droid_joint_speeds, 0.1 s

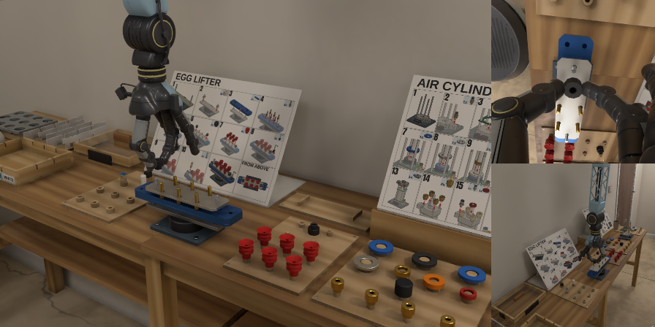R joints -9 66 -2 109 16 5 -7, 611 77 938, 0 0 -100, 100 -1 0, 19, tips 0 -23 176, 30 95 176, 0 20 178, -30 97 176. Torso joints 867. Base. Camera -279 -722 1381, 79 50 -36, 53 -85 -1

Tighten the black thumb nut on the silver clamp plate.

[-0.01, 0.08, 0.01, -0.05, 0.01, -0.04, 0.01, 0.97, 0.000, 0.000, 0.000, 0.000, 0.000, 0.000, 0.000, 0.000, 0.000, 0.000, 0.000, 0.000, 0.000, 0.000, 0.000, 0.00]
